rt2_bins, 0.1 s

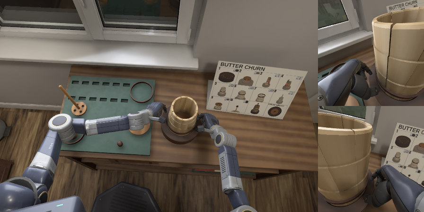R 587 -295 99, -1 42 -91, 100 4 0, 27, tips 15 18 124, 15 76 126, 6 44 72, -9 40 64, -21 39 58. L 582 -117 100, 2 -42 -91, -100 -4 0, 25, tips 19 -20 125, 16 -76 125, 7 -44 75, -10 -40 66, -22 -39 60. Base. Camera 187 -196 1195, 37 10 -92, 26 -97 0

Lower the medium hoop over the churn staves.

0 128 127 129 128 128 128 177 128 128 128 128 128 128 128 128 128 128 128 128 128 128 128 128 129 129 128 128 128 179 128 129 129 128 128 128 128 128 128 128 128 128 128 128 128 128 128 128
